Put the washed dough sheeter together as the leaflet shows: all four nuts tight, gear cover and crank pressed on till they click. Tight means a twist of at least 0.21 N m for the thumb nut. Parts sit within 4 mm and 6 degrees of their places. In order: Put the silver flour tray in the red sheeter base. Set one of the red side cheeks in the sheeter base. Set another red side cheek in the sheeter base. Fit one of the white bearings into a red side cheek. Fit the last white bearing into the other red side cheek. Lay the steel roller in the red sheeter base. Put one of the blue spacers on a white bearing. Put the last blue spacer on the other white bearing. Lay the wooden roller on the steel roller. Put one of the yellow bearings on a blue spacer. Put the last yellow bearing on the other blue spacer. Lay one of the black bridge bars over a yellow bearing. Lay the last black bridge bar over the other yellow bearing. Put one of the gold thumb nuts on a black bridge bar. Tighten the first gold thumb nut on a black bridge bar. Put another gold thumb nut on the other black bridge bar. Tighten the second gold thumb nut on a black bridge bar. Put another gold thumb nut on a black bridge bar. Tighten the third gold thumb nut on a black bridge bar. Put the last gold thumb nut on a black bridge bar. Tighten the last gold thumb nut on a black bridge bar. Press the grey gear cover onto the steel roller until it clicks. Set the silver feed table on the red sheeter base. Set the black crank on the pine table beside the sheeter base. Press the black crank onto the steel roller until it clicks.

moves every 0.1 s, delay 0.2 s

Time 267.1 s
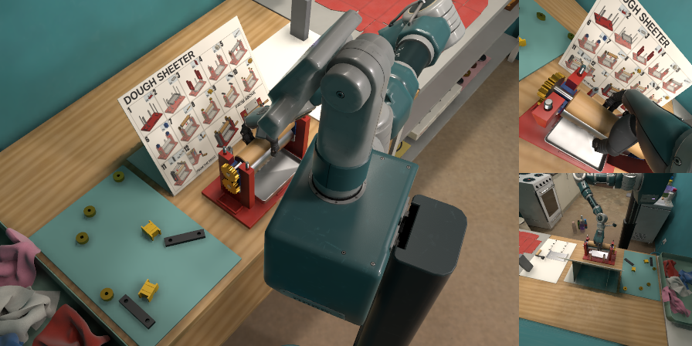C553 R498773476509599494423511563058t514510624i524583625m506583626r490541565l479539559e583677475

R500500499
R499494499r500500502
R499486499
R498475499
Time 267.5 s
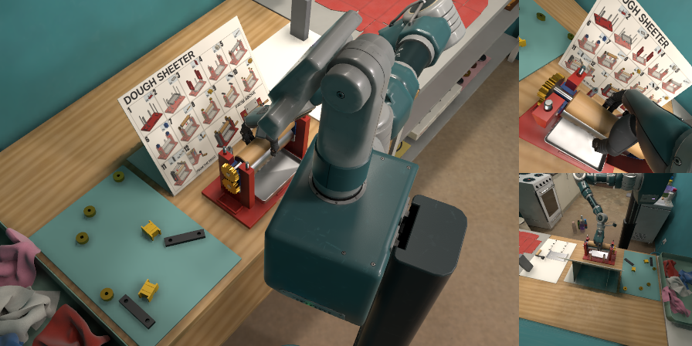C553 R498773476509599494423511563058t514510624i524583625m506583626r490540567l479539559e583677475

R498468498r500500498
R497465498
R496467498
R497473499r500501499
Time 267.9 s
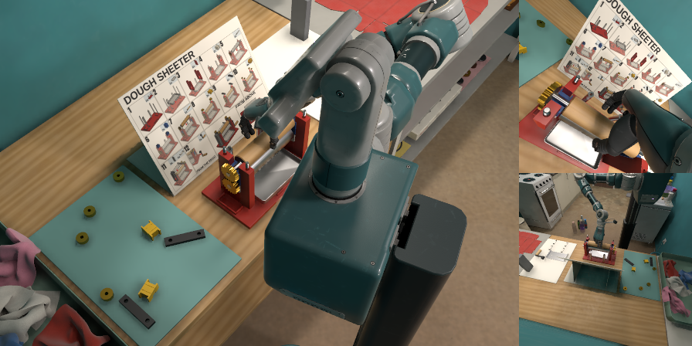C553 R498766476509599494423511563058t514510624i524583625m506583626r490540569l479539559e587676472

R498481499
R499490499
hold
hold
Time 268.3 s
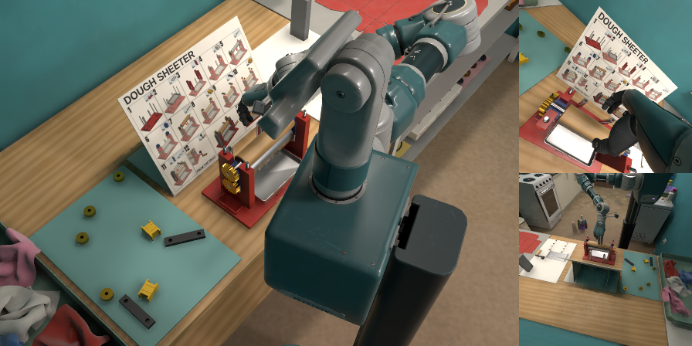C553 R497753476509599494423511563058t514510624i524583625m506583626r490540567l479539559e590676469

hold
hold
hold
R499500499
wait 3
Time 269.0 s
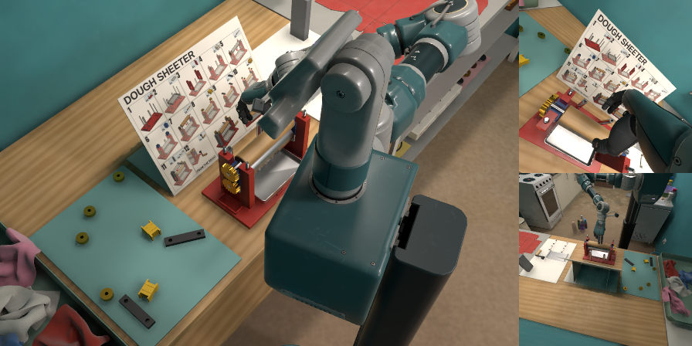C553 R496752476509599494423511563058t514510624i524583625m506583626r490540567l479539559e590675469

R493497495500499500500
R484494492499499500500
R473491487498498499500
R466491484498498499500t501502500i500499500m500499500r500500499
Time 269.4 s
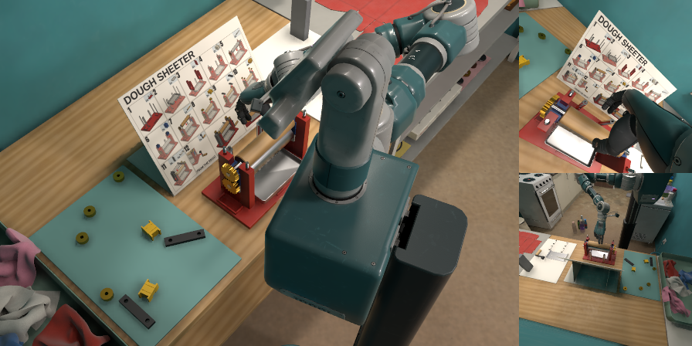C553 R496752476509599494423511563058t514510624i524583625m506583626r490540567l479539559e590676470

R459492479499497499500t501501500
R455494477500497500500
R456498473500496501500t500501500i500499500m500499500
R459501471501496501500t500502500i500498500m500498500
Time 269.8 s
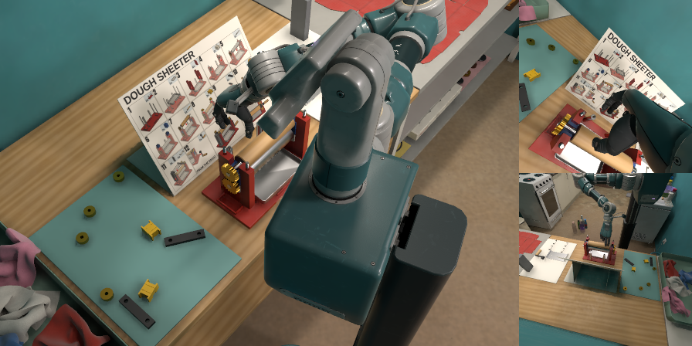C553 R483749470510599492421513560057t515511624i524583625m506583626r490540566l479539559e577677478

R462504469501496501500t500505500i500497500m500497499
R464506468501496502500t500502500m500498500
R467509464502495503500t500504500i500498500m500498500e449505507
R471510460502495503500t500508499i500496500m500495499r500500497l500500498
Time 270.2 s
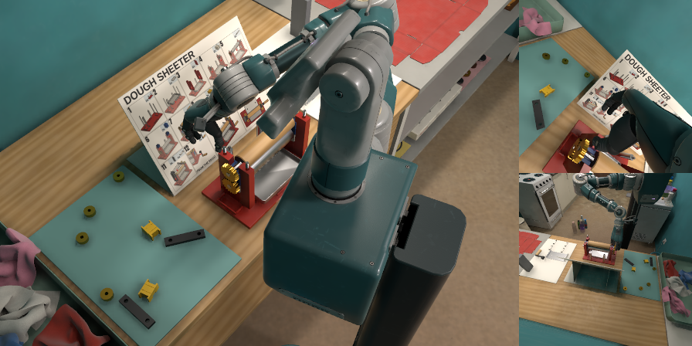C553 R464749457510599493417512555051t515514624i524580625m506580625r490540566l479539559e554678486

R473512457502496503500t500501500i500499500m500499500r499500500l500499500
R475515456502496504500t500499500r500500501l500500501
R475517456502496504500
R475517456502496504500i500499500m500499500e449518488
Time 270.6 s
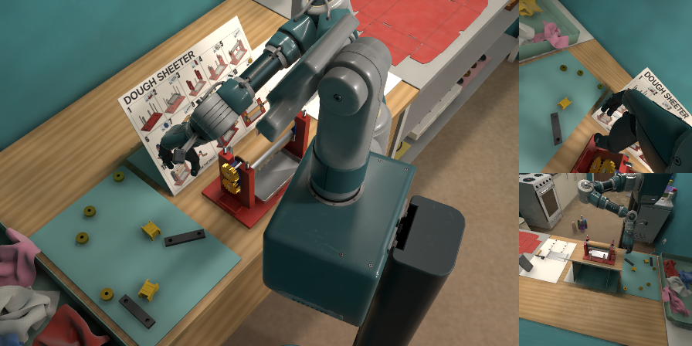C553 R452754441506600496414507550045t515518624i524578625m506577625r490540565l479539559e533681487

R477518455502496504500m500499500e450519484
R480519454502496504500e453521480
R484518454502497504500e457524478
R487516454502498504500e459524475
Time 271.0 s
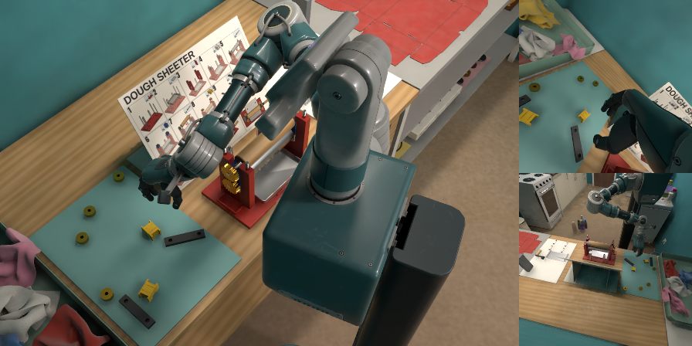C553 R443762424501600499411501545046t515516624i524577625m506577625r490540566l479539560e511689482

R488517453502499504500e460525471
R488518452502498504500e463525468
R490521454502498504500e468526466
R492524459502499503500e474526468
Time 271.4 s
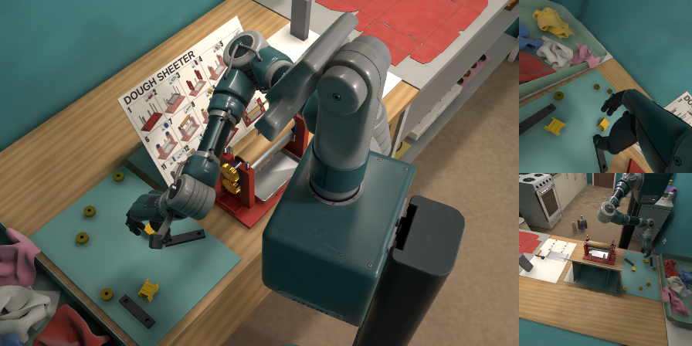C553 R437769406496600501410495543046t515516624i524577625m506577625r490540566l479539560e494698471

R495529472501499502500e485524475
R497533484e494521483
R498530493e500516490
R499523496e501512492
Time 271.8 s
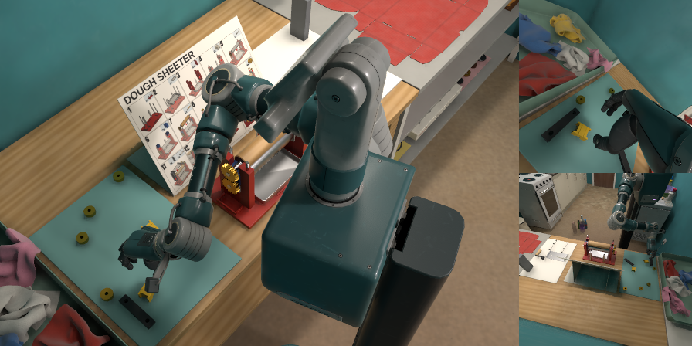C553 R434779392492600503409492541046t515516624i524577625m506577625r490540566l479539560e483709458

R500513497e501506496
hold
hold
R500499499
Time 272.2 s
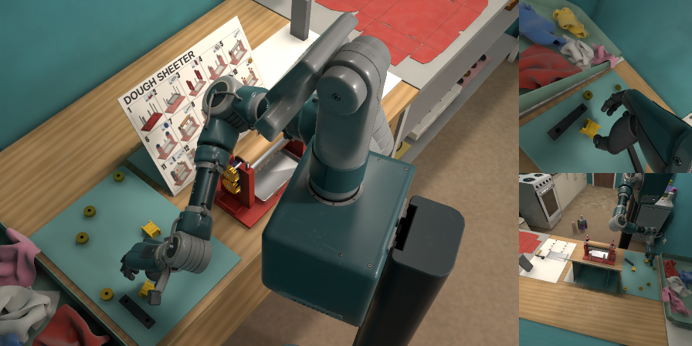C553 R433787391492600503409492541046t515516624i524577625m506577625r490540566l479539560e483714454

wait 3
R500503499
R500507499500501500500
R500514499
R500518498
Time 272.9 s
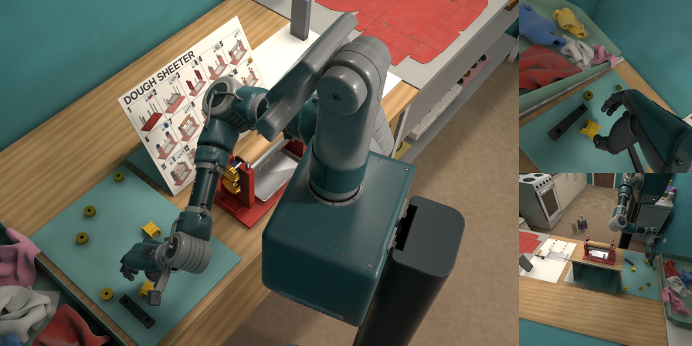C553 R433788391492600503409492541046t515516624i524577625m506577625r490540566l479539560e483714454

R500520499
R500519499e500507494
R500515500
R500511500
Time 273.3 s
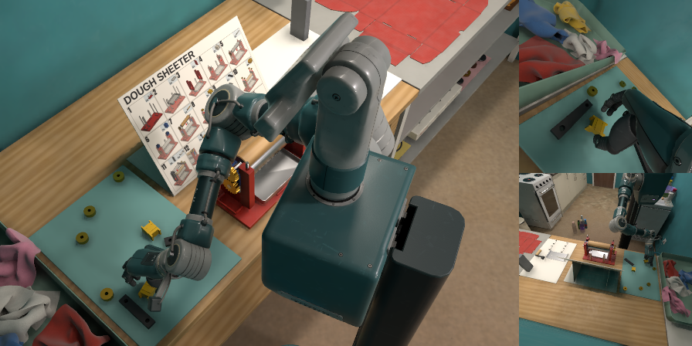C553 R433795391492600503409492542046t515516624i524577625m506577625r490540566l479539560e484718453

hold
hold
hold
R500500499
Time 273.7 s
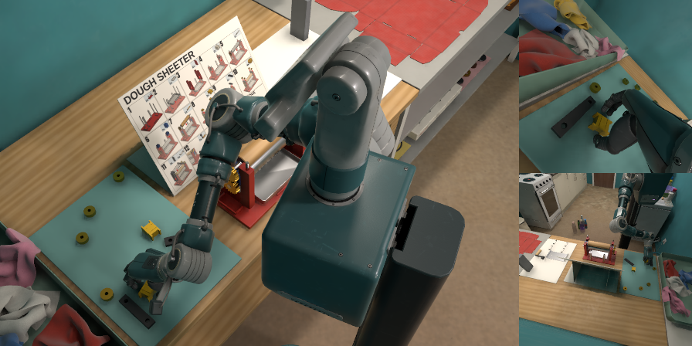C553 R433799391492600503409492542046t515516624i524577625m506577625r490540566l479539560e484719451

hold
Rt500504500i500496500m500495500
hold
Rt500504500i500496500m500495500
Rt500504500i500496500m500495500
Ri500496500m500495500
Rt500503500i500496500m500495500
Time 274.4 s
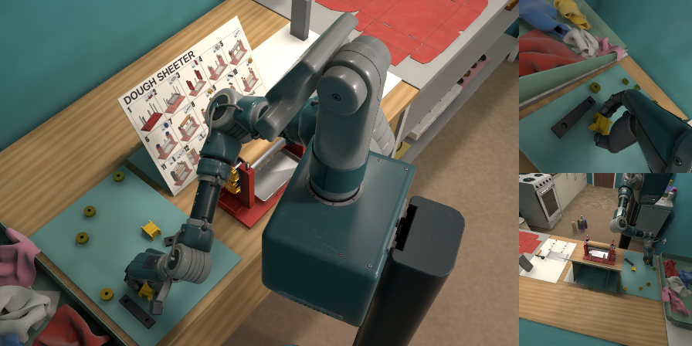C553 R433799391492600503409492542038t515520624i524573625m506572625r490540566l479539560e484720451

Rt500504500i500496500m500495500
Ri500496500m500495500
Rt500504500i500496500m500495500
Rt499499500i500496500m500500499
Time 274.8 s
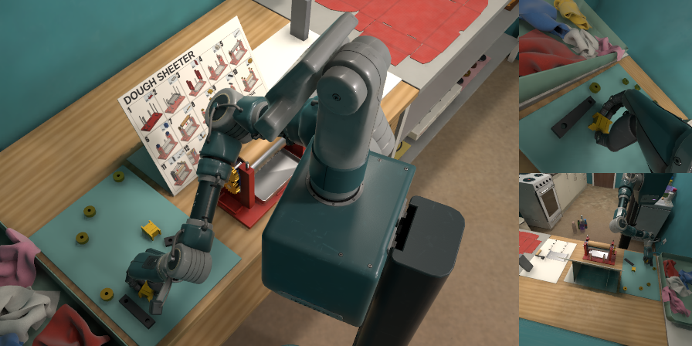C553 R433799391492600503409492542029t515524624i524568625m506566625r490540566l479539560e484720451

Ri500496500m500501499
Rt500504499i500499500m500497499
Rt501513498i499498499m500494499r500500498l500500498
Rt502518496i499495498m500491498r500500497
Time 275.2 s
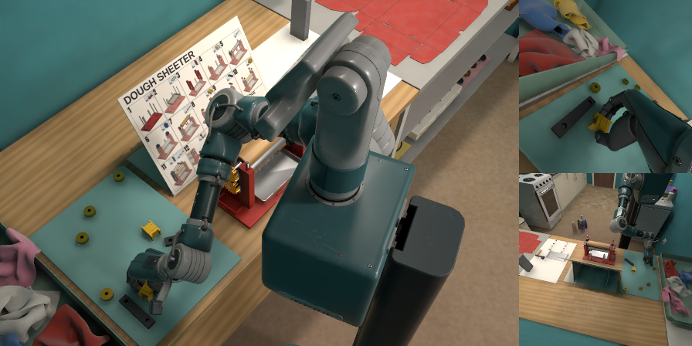C553 R433799391492600503409492542026t515523625i524564625m506565625r490540566l479539560e484720451

Rt502519495i499493498m499491497r500500497l501500497
R501498499i499492498m499490496r500500497
R501491499r500500497l501501498
R501481499r500500497l500500498
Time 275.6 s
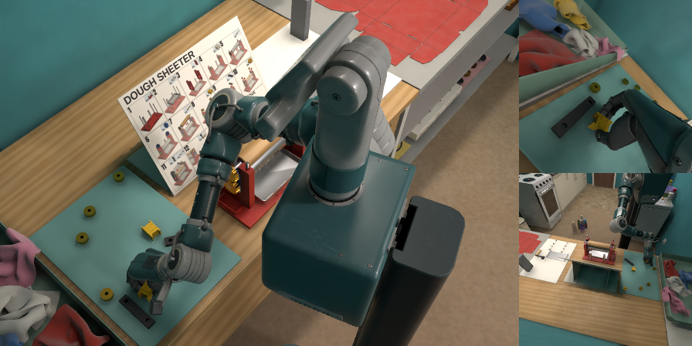C553 R433799391492600503409492542023t516526624i524564625m506564626r490540564l479539557e484720451

R500470501m500490496r500500497l500500498e496485508
R500462503e496479512
R502459510501496500500t501517495r500501497l500501498e502473521
R506460518501491499500e512468529
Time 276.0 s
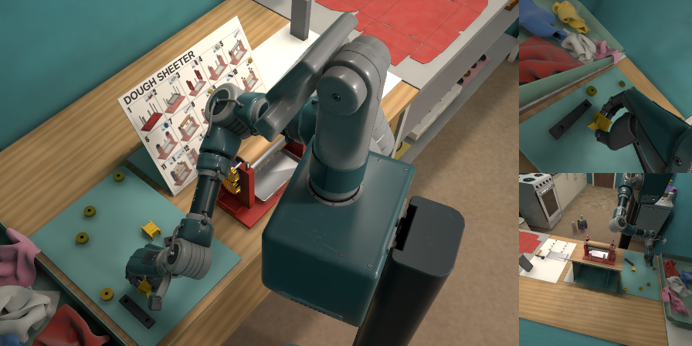C553 R433793391492600503409492542023t516526624i523564625m506564625r490540560l479540555e484717453

R511465528500486499500e523462538
R513468533500483499500r499501499l500501498
R516471536500481498500
R516470537500481498500
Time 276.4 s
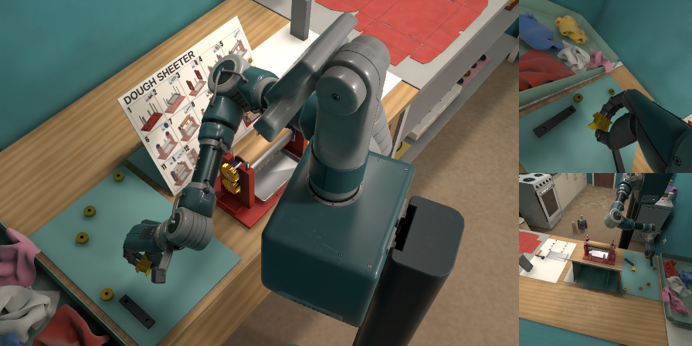C553 R435777398492600503405492532023t516526624i523564625m506564625r490541557l479541553e488704464

R516471539500481498500r500501499e554455533
R515472540500481499500e557455527
R517472539500481499500
R521474537499481499500
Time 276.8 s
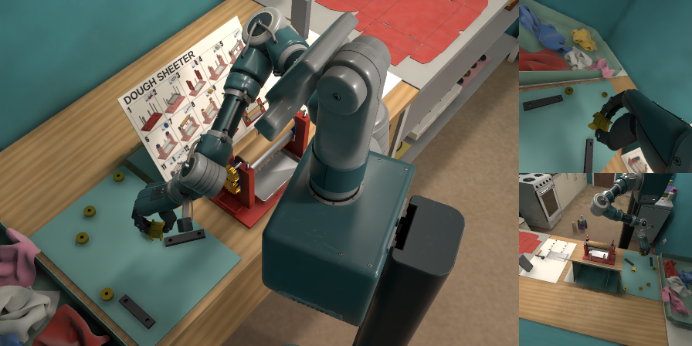C553 R441765414494600501400494506023t516526624i523564625m506564625r490542557l478542551e506687480

R526476535498481499500e572482509
R530480535498482500500
R532485532498484501500
R530488527498486501500
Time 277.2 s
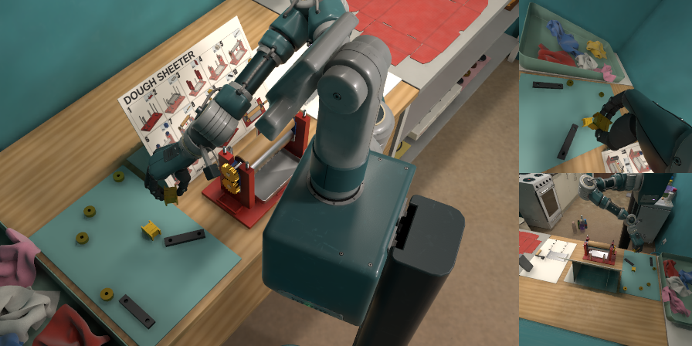C553 R448756428495600499402495483022t516526624i523564625m506564625r490542556l478542551e531674487

R528491524498487501500e552508491
R528491524498486501500e550515488
R530492526498486500500
R534491529498486500500
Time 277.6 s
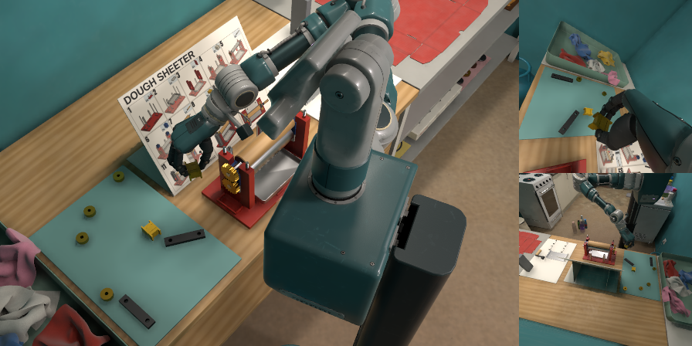C553 R461749442494600494408492461022t516526624i523564625m506563625r490542556l478542551e555673485

R537493531497487501500
R539495533497489502500
R539497534496491501500
R540499536496492501500
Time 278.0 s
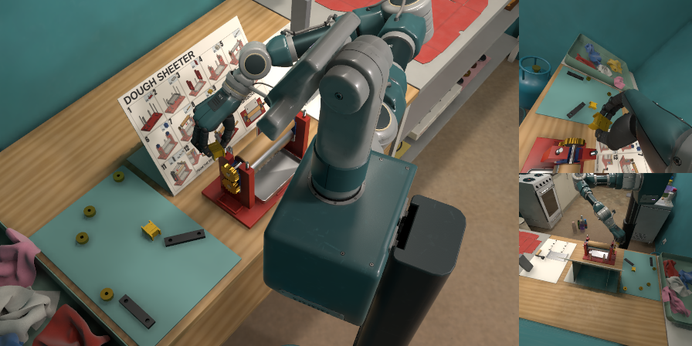C553 R474746455494599490417489445022t516527624i523564625m506563625r490542556l478542551e573679479

R540499537496493501500
R540499537496493501500
R540499537496493500500
R541500538496492500500t500516496m499489496r500501499
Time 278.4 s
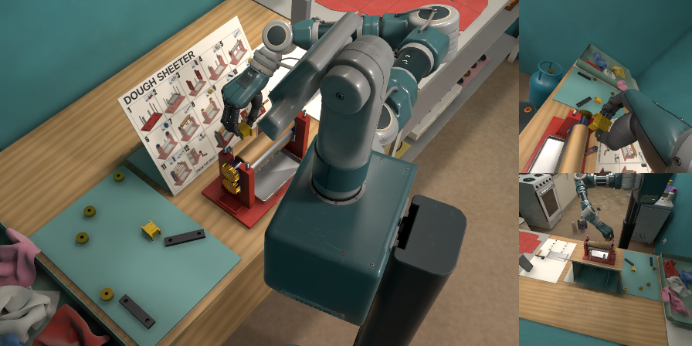C553 R489745469492598483424483438022t516527624i523564625m506563625r490542556l478542551e585684473

R543500537496492500500
R542502536496493501500
R540507534496495501500
R534514531496496500500
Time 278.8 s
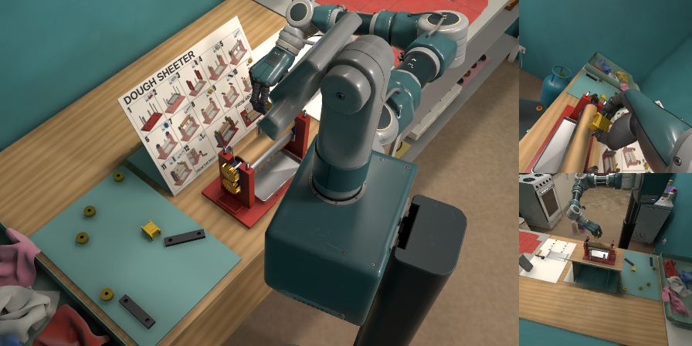C553 R505745485491597477430477432022t516526624i523564625m506563625r490543556l478542551e588685471

R527520526496497499500
R517522517
R508521507499499499500
R503514500
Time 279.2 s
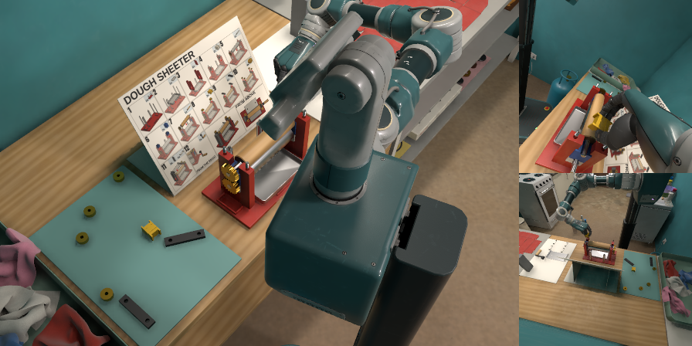C553 R519750498490595470434472430022t516526624i523564625m506563625r490543556l478542551e584683473

R501506498
hold
hold
hold
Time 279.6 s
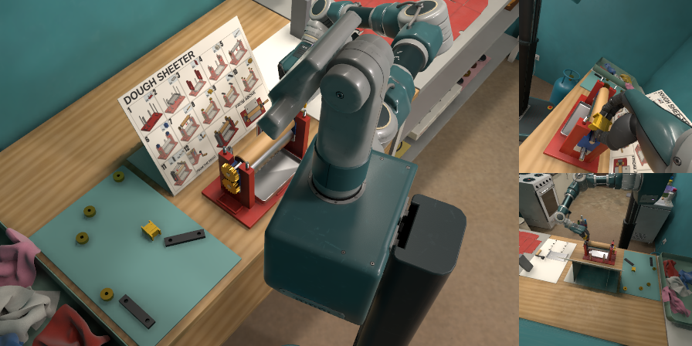C553 R521756500491595469435471430022t516526624i523564625m506563625r490543556l478542551e580682476

hold
hold
R500498497
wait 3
R500499498500499500500t499518495i500494498m500490495
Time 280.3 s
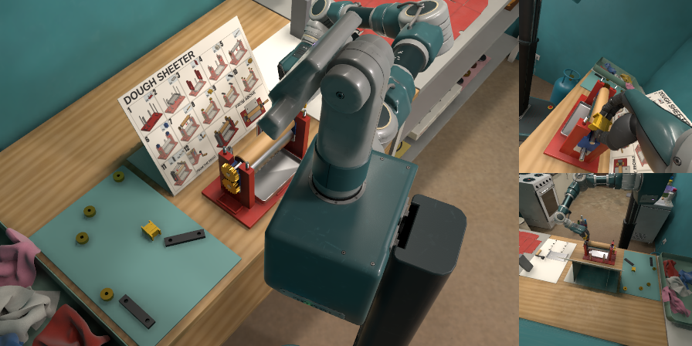C553 R521756500491595469435471430022t516526624i523564625m506563625r490543556l478542551e580682476

R499501499500497500500
R497503500499496500500
R496504500499495500500
R497505501499494500500
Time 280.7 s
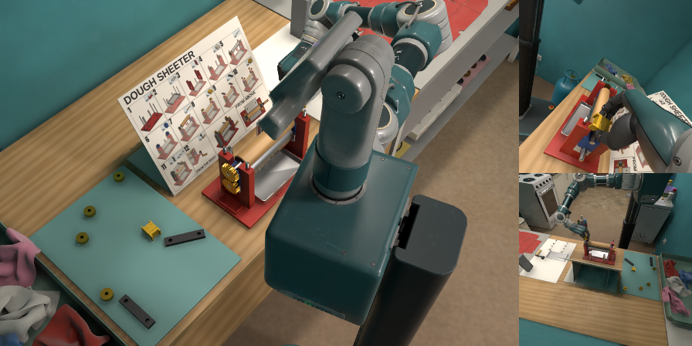C553 R520756500492595469437471428022t515526624i524563625m506563625r490543556l478542551e579682476

R498504500499495500500
R499504499t501517496
R500503498
R500503498
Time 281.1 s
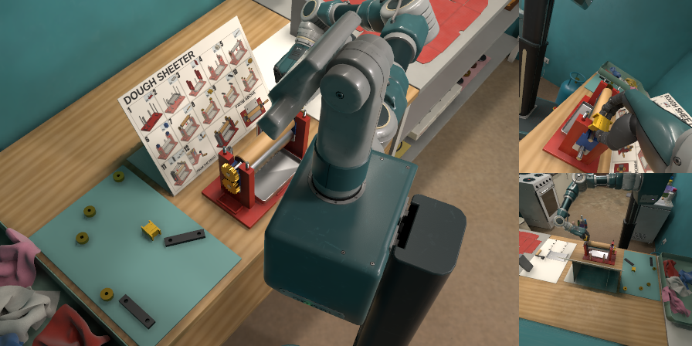C553 R519758501494594467441470425022t514526624i524563625m507563625r490543556l478542551e572680480

R499503498
R498503498
R498500498
R498499497
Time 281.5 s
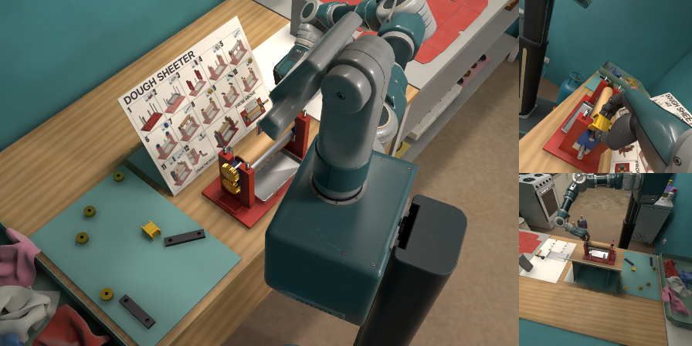C553 R519760501494594467442470425022t515526625i524563625m507563625r490543556l478542551e570679481

R498499496501500502500
R499500496504500505500
R501500496506500507500e512498495
R503499496507501508500
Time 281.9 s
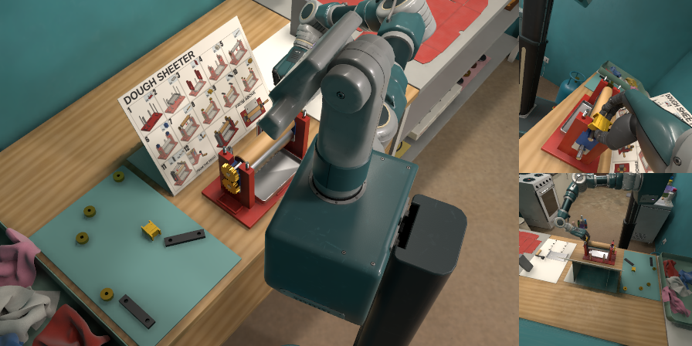C553 R518760501493594468442470425022t517525625i524563625m507562624r490543556l478542551e570679481

R502499495506501506500
R500500495506502501500
R498499495506503497500
R497499496507502494500
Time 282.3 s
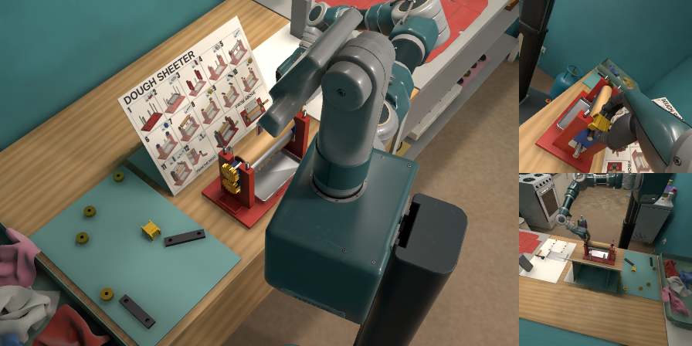C553 R519761500484596476443472423022t516525625i524563625m507562624r490543556l478542551e577680478

R497499496508501493500
R497500496509500493500
R498501496507500494500
R499502497e497491504
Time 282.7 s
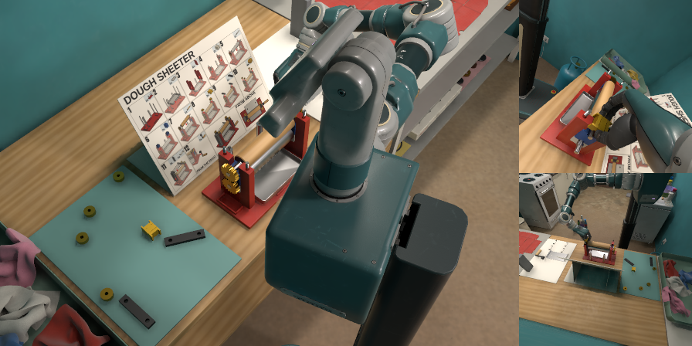C553 R518761500492599487440484422022t516525625i524563625m507562624r490543556l478542551e582681475

R500503498501500499500e494491505
R500504498
R500502498
hold
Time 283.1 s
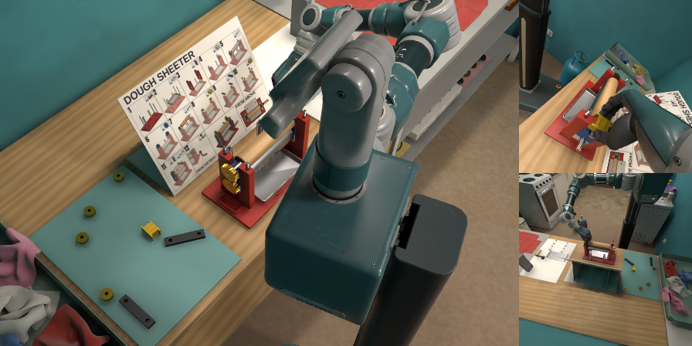C553 R518762499496600492439491421022t516525625i524563625m506562624r490543556l478542551e582678475

R500500498
hold
hold
Rt500515496i499496499m499493498
Rt500506499i500499500m500497499
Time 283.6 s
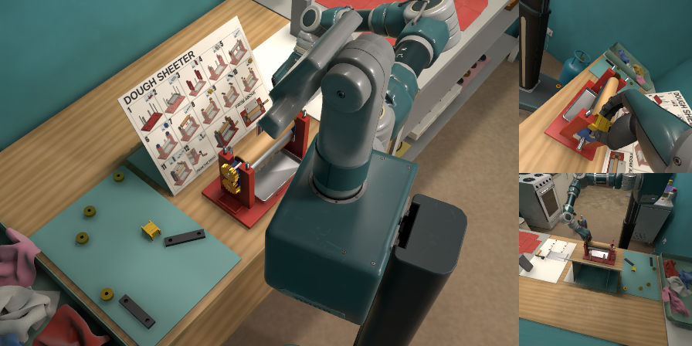C553 R518763499496600492439491421022t516525625i524563625m506562624r490543556l478542551e582678475

Rt500499500i500501500m500500499
Rt500499500i500501500m500501500
Rt500499500i500502500m500502500
Rt500498500i500503500m500502500
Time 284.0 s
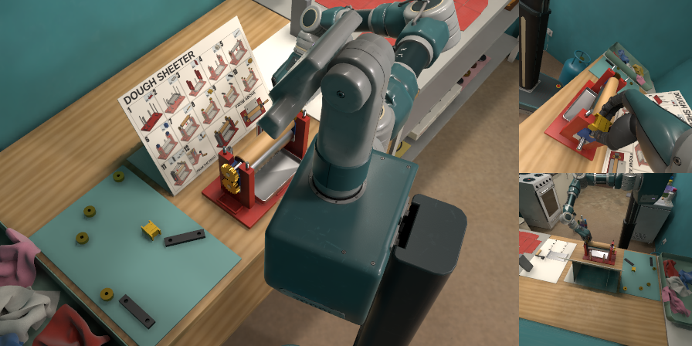C553 R518763499496600492439491421024t516524625i524564625m506562625r490543556l478542551e582678475

Rt500496500i500505500m500506500r500499501l500500501
Rt500493499i500509500m500510500r500498504l500499504
Rt499496499l500499503
Rt499499500m500506501r500499506l501498505
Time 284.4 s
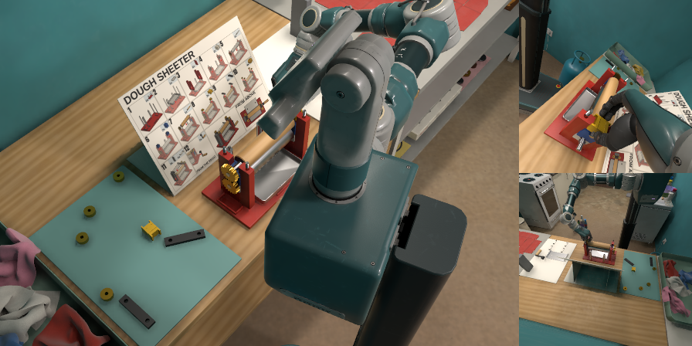C553 R518763499496600492439491421029t516521625i524566625m506565624r490543556l478542551e582678475

Ri500502500r500499505l500500503
Rr500500504l500500503
Rt500501500r500500502l500500502
Rr500500502
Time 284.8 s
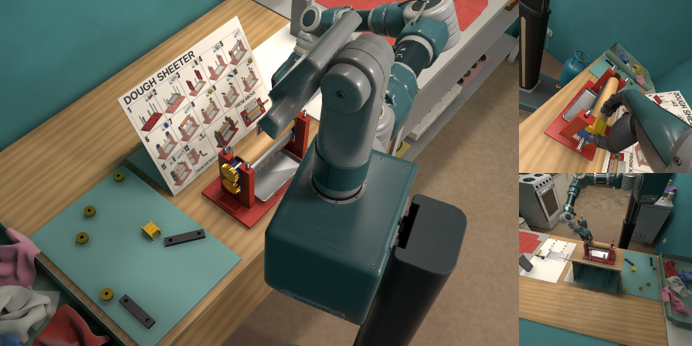C553 R518763499496600492439491421043t515517624i524574625m506575625r490541561l478540556e582678475

Rl501499502
hold
R500491498r500500501
R501475498
R502469498
R502479497
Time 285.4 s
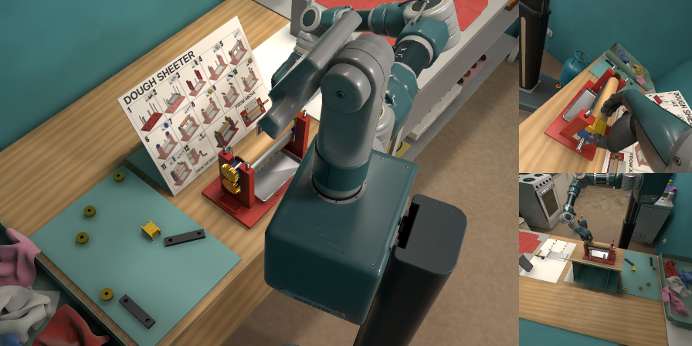C553 R518762499496600491439491421042t515518625i524575625m506575626r490540566l479539559e582678475

hold
hold
R499500499
hold
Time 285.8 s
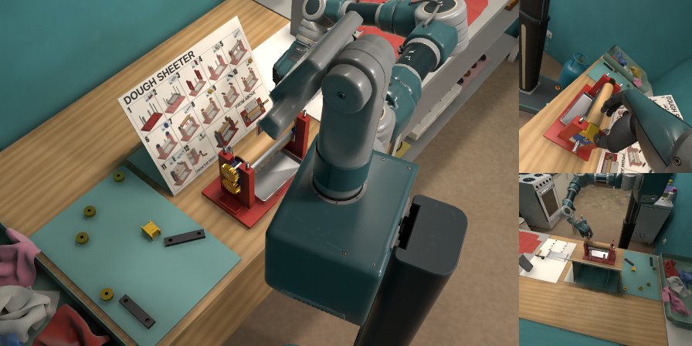C553 R519753499495600492439491421042t515518625i524575625m506575626r490540566l479539560e586678472

hold
R494496493
R487493487
R479489480
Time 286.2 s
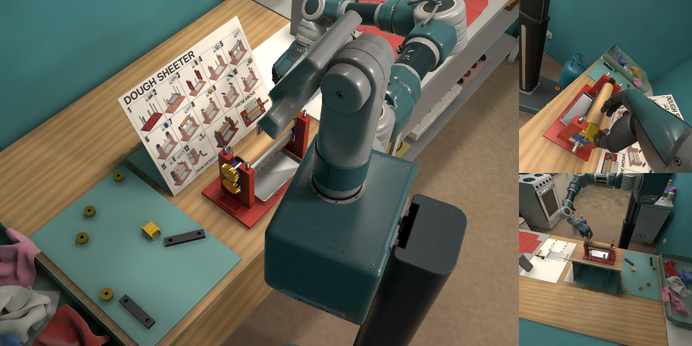C553 R518754499496600492439491421042t515518625i524575625m506575626r490540566l479539560e586678472

R473487475
R468490471500501500500
R463495468501502500500
R460498466501502500500
